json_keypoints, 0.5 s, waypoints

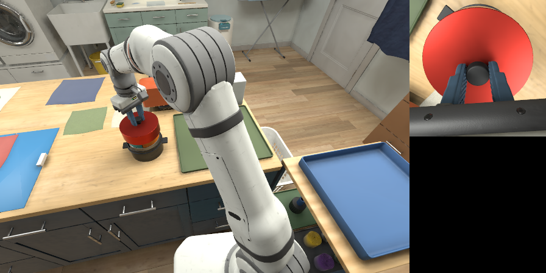R 542 339 173, 0 0 -100, -76 65 0, 27. Camera 3 143 645, 67 -7 -74, -10 -100 0
{"arm": {"points": [541.9, 339.4, 292.7, 559.7, 324.2, 172.7, 523.8, 354.5, 172.7]}}

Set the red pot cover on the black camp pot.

{"arm": {"points": [539.8, 341.3, 271.1, 547.4, 334.9, 151.1, 532.1, 347.7, 151.1]}}
